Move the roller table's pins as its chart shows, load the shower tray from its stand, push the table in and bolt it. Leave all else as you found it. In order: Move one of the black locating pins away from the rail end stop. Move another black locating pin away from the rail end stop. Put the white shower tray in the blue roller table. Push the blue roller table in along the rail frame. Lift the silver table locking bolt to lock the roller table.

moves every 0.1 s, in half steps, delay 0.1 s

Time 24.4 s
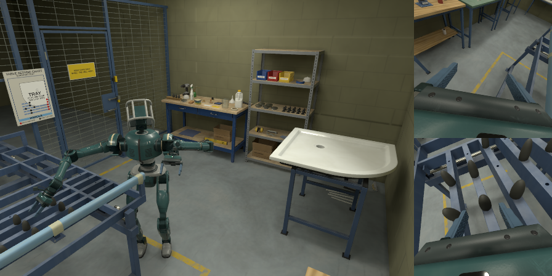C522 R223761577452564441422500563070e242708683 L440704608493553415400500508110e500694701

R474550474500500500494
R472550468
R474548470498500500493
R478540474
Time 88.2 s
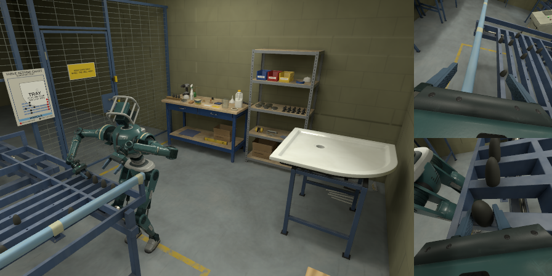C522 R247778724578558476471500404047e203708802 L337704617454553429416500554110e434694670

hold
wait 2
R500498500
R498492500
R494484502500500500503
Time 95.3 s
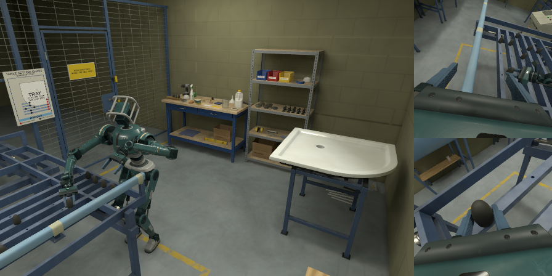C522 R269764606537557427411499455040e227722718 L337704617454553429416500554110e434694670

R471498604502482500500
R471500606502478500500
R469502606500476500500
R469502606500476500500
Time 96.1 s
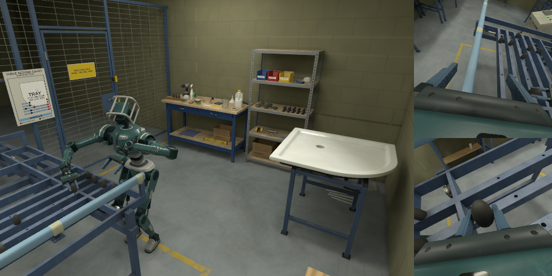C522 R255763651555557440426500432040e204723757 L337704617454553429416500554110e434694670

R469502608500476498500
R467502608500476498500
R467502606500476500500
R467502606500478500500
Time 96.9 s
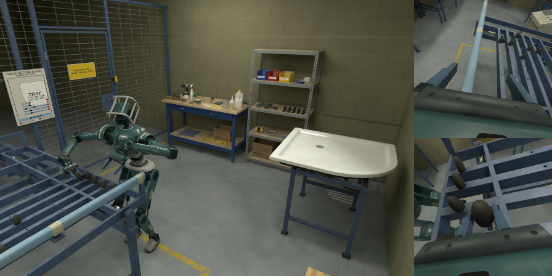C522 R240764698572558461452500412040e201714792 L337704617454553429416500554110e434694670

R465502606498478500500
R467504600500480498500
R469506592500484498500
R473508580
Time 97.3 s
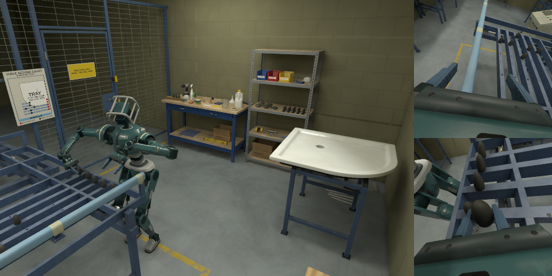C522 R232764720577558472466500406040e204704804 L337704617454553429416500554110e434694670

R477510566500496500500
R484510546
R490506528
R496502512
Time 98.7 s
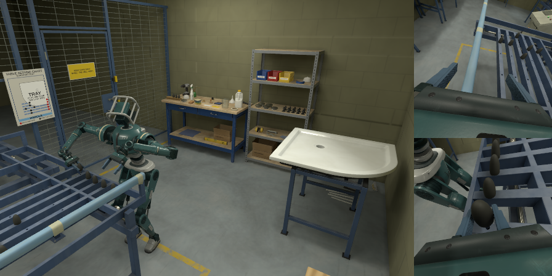C522 R225767738578557476470500405040e207697811 L337704617454553429416500554110e434694670

R490504506
R492504504
R496506502
R500508500
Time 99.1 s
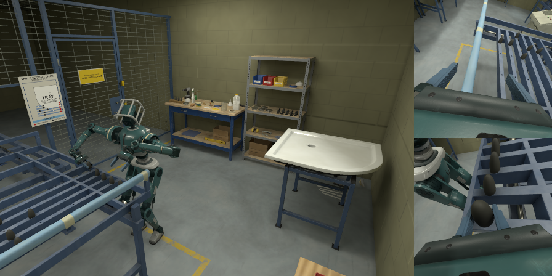C522 R223768739578557476470500405040e207697811 L337704617454553429416500554110e434694670

R500510500
R500512500
R500512500
R498510500
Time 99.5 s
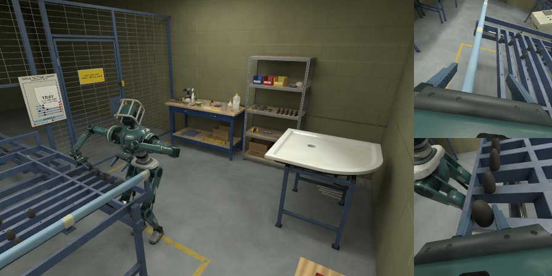C522 R223770739578557476470500404040e206698810 L337704617454553429416500554110e434694670

R498510500
R500510500
R502512500
R500512500
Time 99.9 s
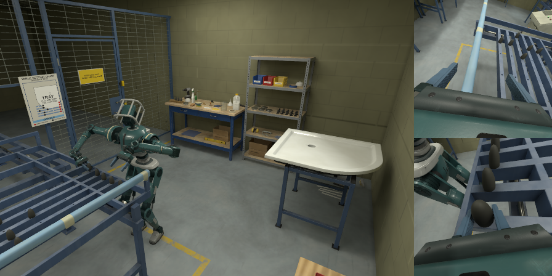C522 R223773739578557476470500404040e206699809 L337704617454553429416500554110e434694670

R500510500
R500510500
R500510500
R500512500
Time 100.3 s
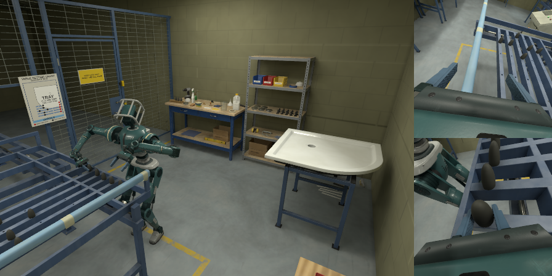C522 R223776739578557476470500404040e205700809 L337704617454553429416500554110e434694670

R500512500
R500510500
R500510500
R500510500
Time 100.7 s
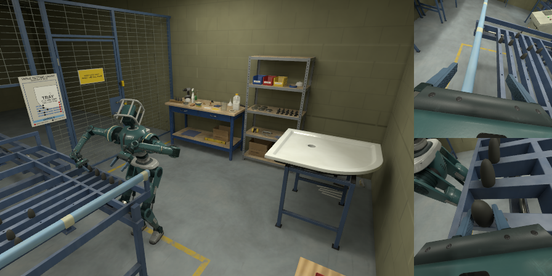C522 R223778739578557476470500404040e205702808 L337704617454553429416500554110e434694670

R500510500
R498512500
R500500500500500500500
hold
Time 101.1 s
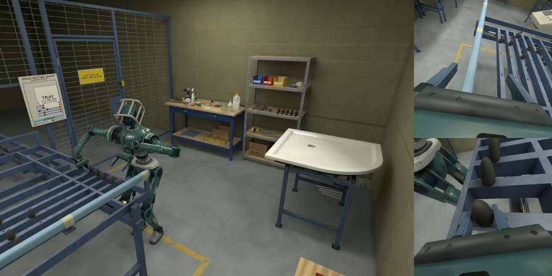C522 R223779739579557476470500404040e205702807 L337704617454553429416500554110e434694670

hold
hold
hold
hold
R498500500500500500522
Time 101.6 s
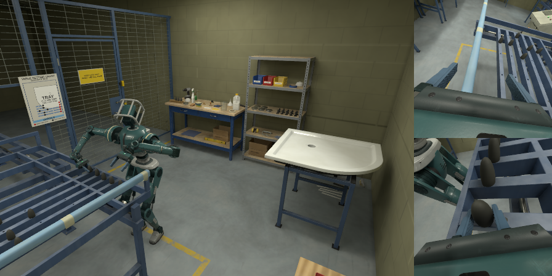C522 R223779739578557476470500404040e205702807 L337704617454553429416500554110e434694670

hold
hold
hold
hold
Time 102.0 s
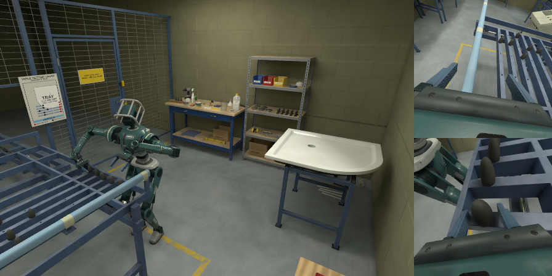C522 R223779739579557476470500404062e205702807 L337704617454553429416500554110e434694670

R498494500
R496486502500500502503
R492474502
R488462504500500500500
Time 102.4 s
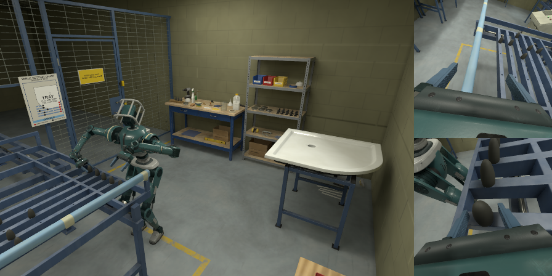C522 R222777739578558476470500404065e205701808 L337704617454553429416500554110e434694670

R486450506
R486442506500500500505
R486438506
R486440504
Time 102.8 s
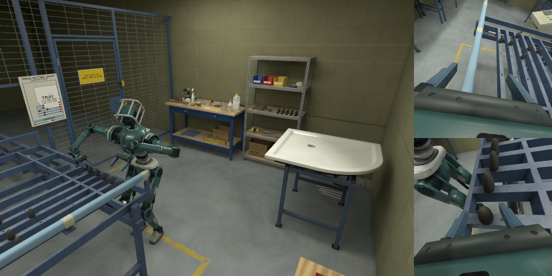C522 R219765740578558475470500405070e207696811 L337704617454553429416500554110e434694670

R490454502
R494470502
hold
hold
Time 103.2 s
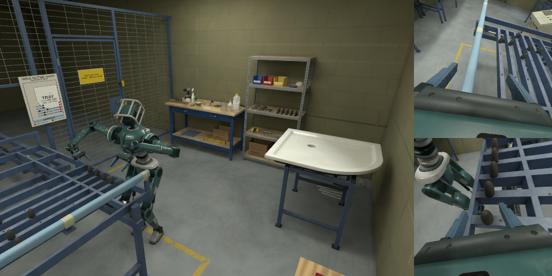C522 R217756741578558475470500405070e208693813 L337704617454553429416500554110e434694670

R500500500
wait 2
B498501500
B495502501
B491503502
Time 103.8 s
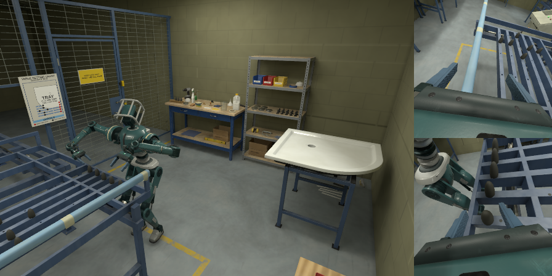C522 R217756741578558476470500405070e209692814 L337704617454553429416500554110e434694670

B487504503
B483505503
B479507504
B476508504
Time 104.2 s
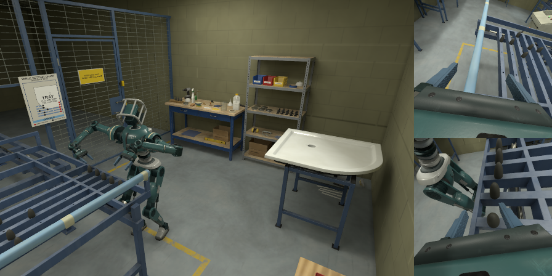C522 R222756745578558476471500404070e212692817 L343704622455553428415500553110e439694675

B473509505
B469510506
B466512507
B462513507
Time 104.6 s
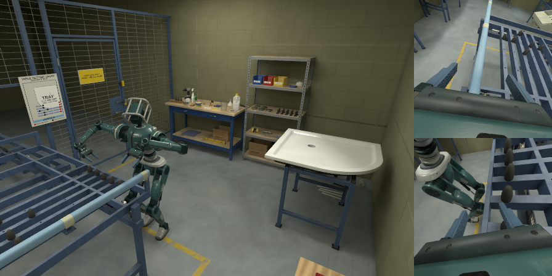C522 R232756752579558478473500404070e220692824 L355704631456553428415500552110e449694686

B459514507
B456515508
B454515509
B451516510
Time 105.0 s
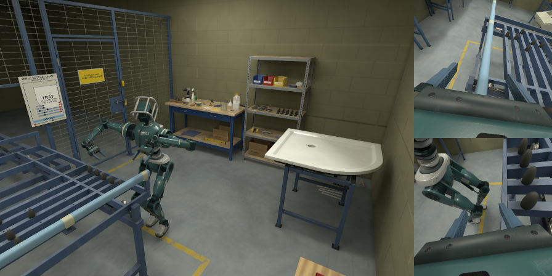C522 R246756763579558479475500403070e232692834 L372704645458553427413500550110e464694701

B447517510
B445518510
B442519511
B440520511
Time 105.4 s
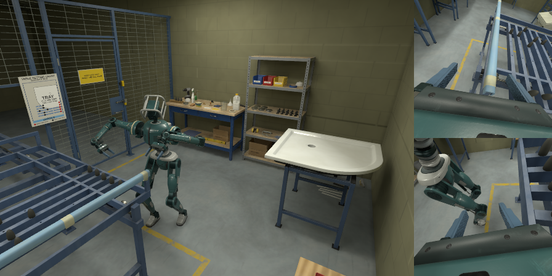C522 R261756776580558482478500403070e247692848 L390704662460553425412500548110e482694722

B438520511
B437521512
B435521513
B434522513
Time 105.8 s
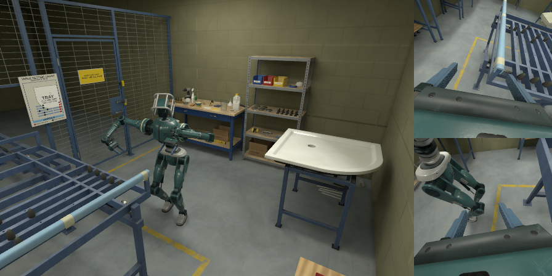C522 R283756796580558485482500402070e264692865 L416704687463553424410500544110e504694748

B432522512
B431523513
B430523513
B429523513
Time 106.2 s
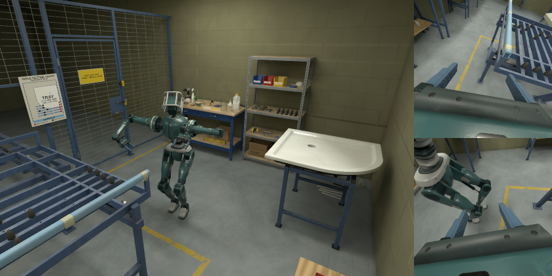C522 R304756817581558488485500401070e282692885 L442704713466553422408500540110e526694777

B429523513
B428523514
B428524514
B428524514
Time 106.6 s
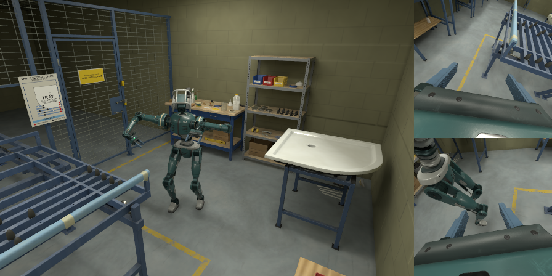C522 R322756836581558491489500401070e300692906 L463704737468553421407500537110e548694808

B429523513
B429523513
B429523513
B430523513
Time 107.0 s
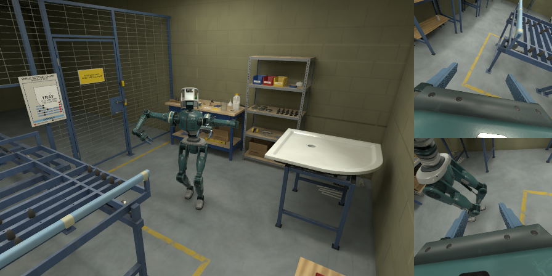C522 R344756862582558495494500400070e317692928 L490704770472553420406500533110e569694841

B431522513
B433522513
B435522513
B436521512
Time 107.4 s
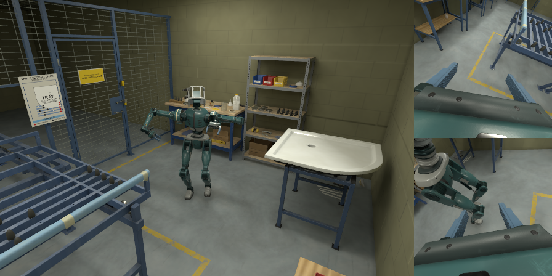C522 R363756885582558498498500400070e333692950 L512704799475553419404500529110e588694873

B437520512
B440520511
B442519511
B444518510
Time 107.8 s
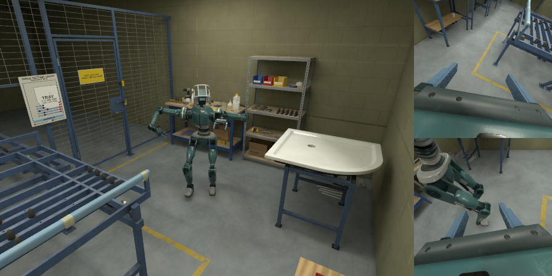C522 R378756906582558501501500400070e346692970 L531704825478553418403500526110e604694902

B447518510
B449517510
B452516509
B455515508
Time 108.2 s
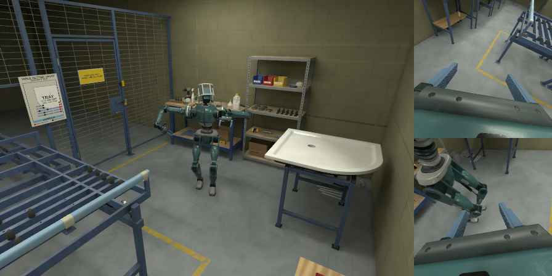C522 R391756925582558503504500400070e357692988 L546704849481553417403500523110e618694929

B458514508
B461513508
B464512507
B468511506
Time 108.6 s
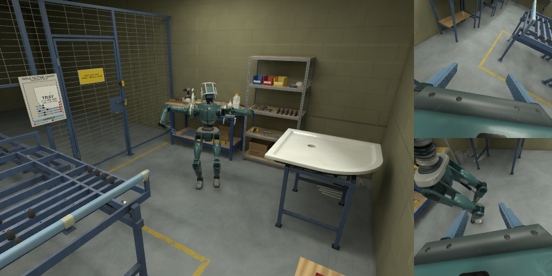C522 R401756940582558505507500400070e365692999 L557704867483553417402500520110e627694950

B471509505
B475508505
B479507504
B482506503
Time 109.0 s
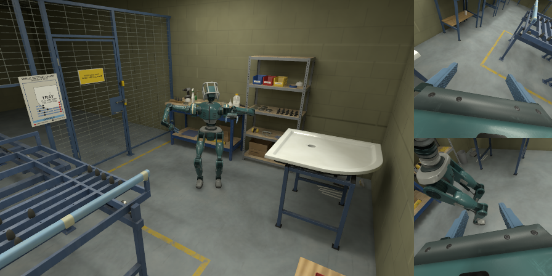C522 R407756950581558506508500400070e371692999 L564704880484553417402500519110e634694964

B485505503
B489504502
B494503501
hold
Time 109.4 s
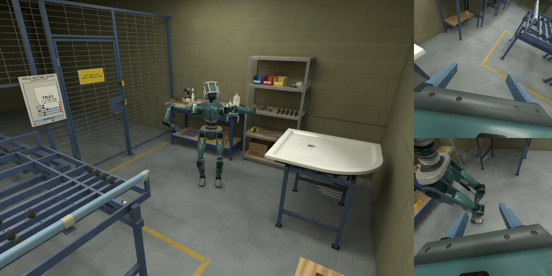C522 R410756955581558507509500400070e374692999 L568704886485553417402500518110e637694972

B501501504
B503504511
B507508520
B510512529
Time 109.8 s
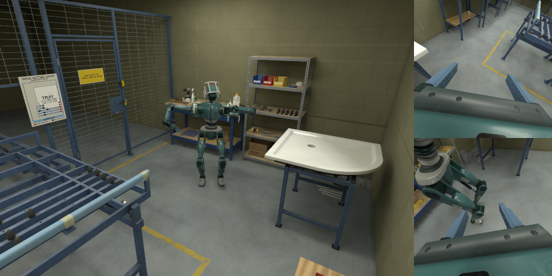C522 R412756952581557509511500401070e375692999 L572704886487553416401500516110e638694973

B513515538
B516518546
B519522554
B521525560
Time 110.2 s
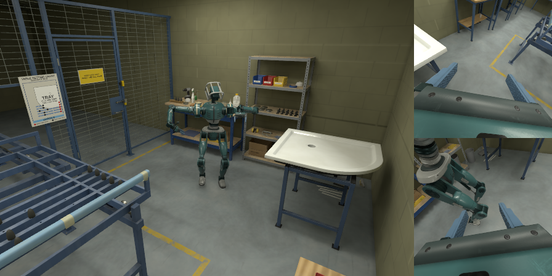C522 R425756937580558517521500402070e382692995 L590704888495553415400500505110e648694982

B522527565
B524529571
B525530575
B526532578
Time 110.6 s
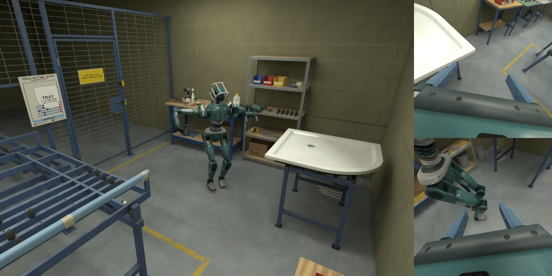C522 R458756908574558535543500410070e400693961 L631704898514553416401500483110e664694999

B526533580
B527533581
B527533581
B527533579
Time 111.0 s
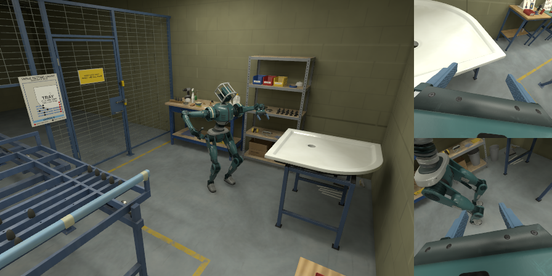C522 R500756887563558552564500423070e430693924 L670704919534553422409500459110e677694999

B526532578
R500500502500500500500 B525530575
B523528570
B522526564
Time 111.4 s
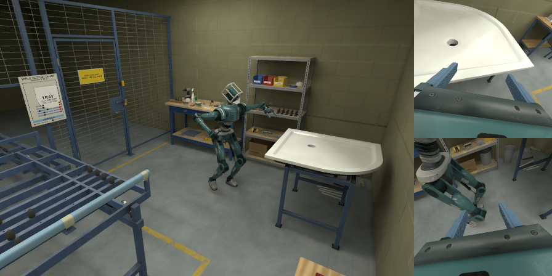C522 R544756877549558565580500440070e468693896 L702704947551553433421500439110e684694999

B520524559
B518521552
B516518545
B513515537
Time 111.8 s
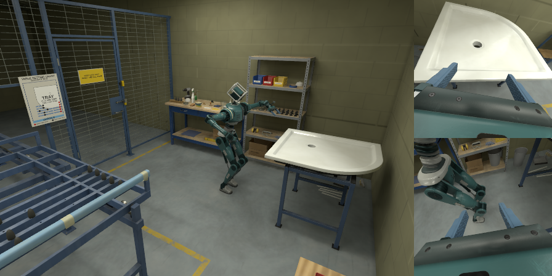C522 R578756876537558573589500454070e501693881 L721704973562553442432500427110e685694999

B510511528
B507507519
B503504510
hold
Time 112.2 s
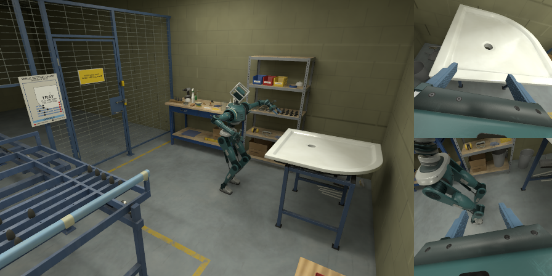C522 R593756878531558575592500461070e519693876 L728704985566553447438500422110e684694999

hold
hold
hold
hold
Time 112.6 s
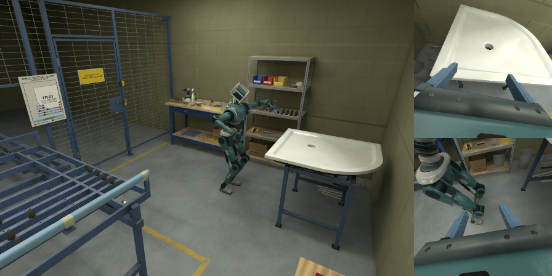C522 R592756878532558575592500461070e519693876 L727704985567553447438500421110e683694999

hold
R500504500 L500504500
R500516500e500516500 L500516500e500516500
R500530500e500532500 L500530500e500532500
R500542500e500542500 L500542500e500542500
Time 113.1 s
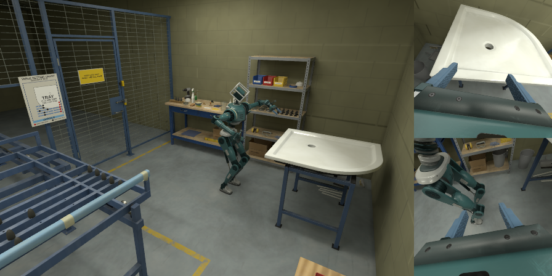C522 R593757878532558575592500461070e519694876 L727705986567553447438500421110e683695999

R500552500e502546498 L500552500e498546502
R500554500e502548498 L500554500e498546502
R500548500e500546500 L500546500e500546500
R500544500e500544500 L500544500e500546500
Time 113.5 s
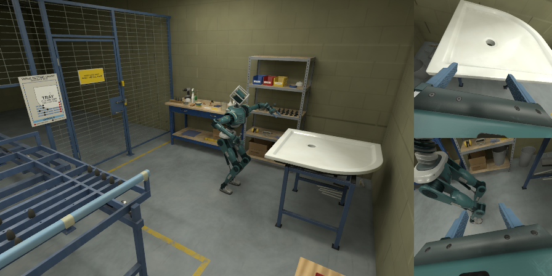C522 R593769878531557576592500462070e520704876 L727717986566553448438500421110e683705999

R500544500e500544500 L500544500e500544500
R500540500e500544500 L500540500e500544500
R500532500e498540502 L500532500e502542498
R500518500e498526502 L500518500e502526498
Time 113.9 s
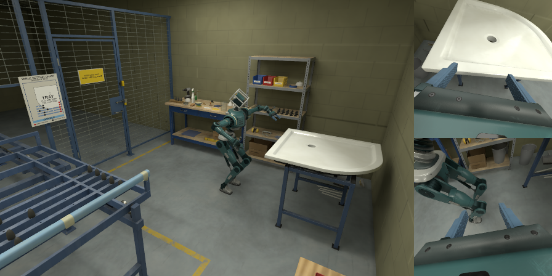C522 R593777878532557575592500461070e520714876 L727725986567553447438500421110e683715999

hold
R500500500
hold
hold
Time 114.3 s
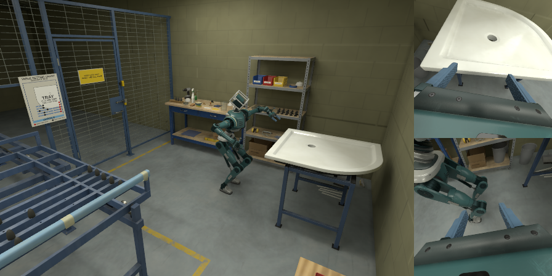C522 R593780878532558575592500461070e519717876 L727728986567553447438500421110e683718999

hold
R502500498500502500500
R508500492502508502500
R518498482506516504500
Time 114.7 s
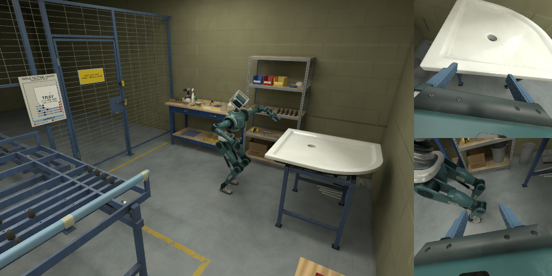C522 R593780878532557575592500460070e519717876 L727728986567553447438500421110e683718999

R530496470510528508500
R542492456514540510500e506522492
R553488445520548512500e508526492
R561482433526556514500e514522488
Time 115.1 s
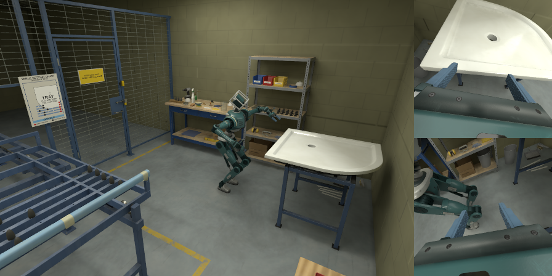C522 R599780872544555572582508444070e520719875 L727728986567553447438500421110e683718999

R565478421532562514500e516520486
R569472411538566514500
R569464403546568512500
R567456395552566511500
